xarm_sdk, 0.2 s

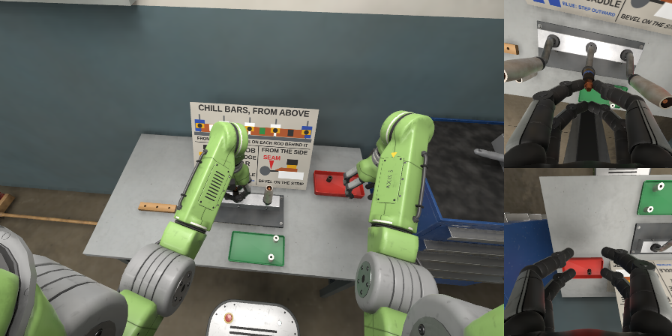R 473 -288 1024, 0 0 -100, -1 100 0, 40, tips 18 -28 147, 18 28 147, -18 28 146, -18 -28 146. L 459 90 979, 0 0 -100, 15 -99 0, 9, tips 18 13 145, 18 -12 145, -18 -5 143, -18 7 143. Base. Head 5 55. Camera 105 5 1631, 57 5 -82, 9 -100 0
right.set_servo_cartesian([473.1, -287.9, 1024.0, 180.0, 0.2, -179.4])
right.set_gripper_position(270)
right.move_thumb(18.4, -28.2, 146.7)
right.move_index(18.4, 27.9, 146.6)
right.move_middle(-18.4, 27.7, 146.3)
right.move_ring(-18.4, -28.4, 146.2)
left.set_servo_cartesian([458.8, 90.4, 979.0, 179.9, -0.1, 8.5])
left.set_gripper_position(59)
left.move_thumb(18.1, 12.9, 145.4)
left.move_index(18.4, -11.9, 145.3)
left.move_middle(-18.4, -5.4, 143.1)
left.move_ring(-18.4, 6.5, 142.9)
base.move(0.0, 0.0, 0.0)
head.move(4.9, 54.9)

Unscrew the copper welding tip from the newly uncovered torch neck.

right.set_servo_cartesian([473.3, -287.8, 1023.9, 180.1, 0.2, -179.4])
right.move_thumb(18.4, -28.3, 146.7)
right.move_index(18.4, 28.0, 146.5)
right.move_middle(-18.4, 27.8, 146.2)
right.move_ring(-18.4, -28.5, 146.2)
left.set_servo_cartesian([460.0, 87.4, 978.9, 180.0, -0.1, 18.0])
left.set_gripper_position(0)
left.move_thumb(18.3, 3.2, 141.4)
left.move_index(18.4, 1.3, 139.7)
left.move_middle(-18.4, 1.1, 139.8)
left.move_ring(-18.4, 0.1, 139.7)
base.move(0.2, 0.0, 0.0)
head.move(5.0, 54.9)
